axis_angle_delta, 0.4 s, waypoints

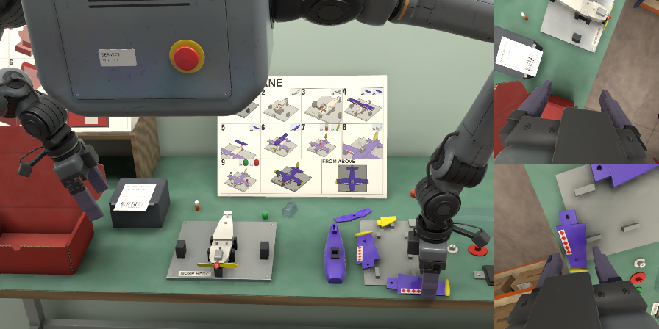R 159 -448 824, 7 -1 -100, 99 -9 7, 60. L 207 225 983, 6 -34 -94, -99 -17 0, 94. Base. Camera -936 -234 1737, 86 11 -50, 9 -99 -5

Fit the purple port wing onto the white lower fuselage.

right position: 0.0 0.0 -0.9; rotation: -0.18 -0.40 -0.90 0.1
left position: 0.0 0.0 0.0
